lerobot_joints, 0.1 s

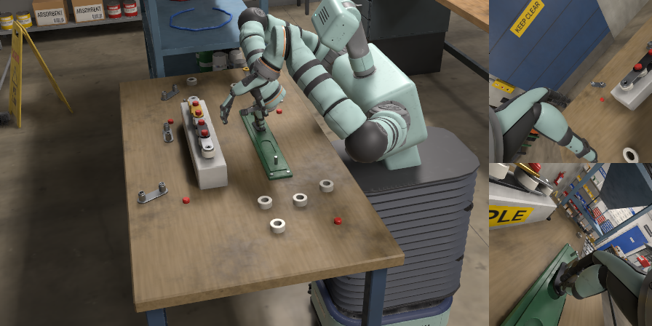R joints 138 35 -100 111 -113 140 -52, 409 -85 48, -5 -14 -99, 1 -99 14, 0, tips 13 34 104, 21 45 106, 5 48 105. L joints 117 85 -48 106 136 -126 94, 516 261 268, 0 0 -100, -100 0 0, 81, tips 13 10 103, 18 -89 104, 3 -90 105. Torso joints 106. Base. Camera 729 1522 936, -14 -84 -53, -98 19 -4
{"right_j1.pos": 138.3, "right_j2.pos": 35.4, "right_j3.pos": -100.1, "right_j4.pos": 110.9, "right_j5.pos": -113.0, "right_j6.pos": 139.9, "right_j7.pos": -51.8, "right_grip.pos": 0, "right_thumb_x.pos": 12.6, "right_thumb_y.pos": 33.7, "right_thumb_z.pos": 104.1, "right_index_x.pos": 20.6, "right_index_y.pos": 44.9, "right_index_z.pos": 105.7, "right_middle_x.pos": 4.7, "right_middle_y.pos": 47.5, "right_middle_z.pos": 105.0, "left_j1.pos": 117.5, "left_j2.pos": 85.2, "left_j3.pos": -48.2, "left_j4.pos": 106.3, "left_j5.pos": 135.8, "left_j6.pos": -125.8, "left_j7.pos": 94.1, "left_grip.pos": 100, "left_thumb_x.pos": 12.7, "left_thumb_y.pos": 10.3, "left_thumb_z.pos": 103.3, "left_index_x.pos": 17.8, "left_index_y.pos": -89.0, "left_index_z.pos": 104.3, "left_middle_x.pos": 3.4, "left_middle_y.pos": -89.5, "left_middle_z.pos": 105.2, "t1.pos": 105.6, "forward.pos": 0.0, "left.pos": 0.0, "turn_left.pos": 0.0}

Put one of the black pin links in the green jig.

{"right_j1.pos": 137.1, "right_j2.pos": 34.8, "right_j3.pos": -100.0, "right_j4.pos": 111.0, "right_j5.pos": -113.3, "right_j6.pos": 139.3, "right_j7.pos": -50.5, "right_grip.pos": 0, "right_thumb_x.pos": 13.9, "right_thumb_y.pos": 42.1, "right_thumb_z.pos": 101.3, "right_index_x.pos": 18.8, "right_index_y.pos": 39.3, "right_index_z.pos": 104.2, "right_middle_x.pos": 4.7, "right_middle_y.pos": 44.0, "right_middle_z.pos": 103.3, "left_j1.pos": 117.6, "left_j2.pos": 85.1, "left_j3.pos": -48.2, "left_j4.pos": 106.3, "left_j5.pos": 135.8, "left_j6.pos": -125.9, "left_j7.pos": 94.3, "left_grip.pos": 100, "left_thumb_x.pos": 12.7, "left_thumb_y.pos": 10.3, "left_thumb_z.pos": 103.3, "left_index_x.pos": 17.8, "left_index_y.pos": -89.0, "left_index_z.pos": 104.3, "left_middle_x.pos": 3.4, "left_middle_y.pos": -89.5, "left_middle_z.pos": 105.2, "t1.pos": 105.6, "forward.pos": 0.0, "left.pos": 0.0, "turn_left.pos": 0.0}
